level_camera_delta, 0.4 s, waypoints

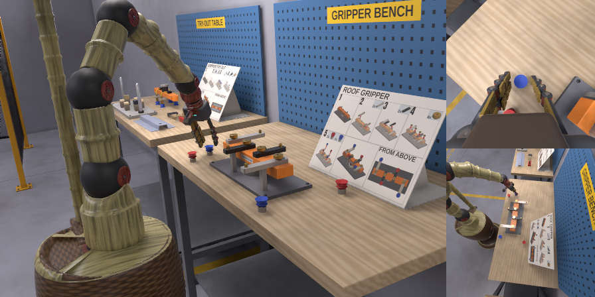R -98 460 1648, 17 90 41, 92 0 -39, 48. Base. Camera 521, -2 29 96, 100 8 0

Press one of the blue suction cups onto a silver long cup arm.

R500522500500500500500 B500500500
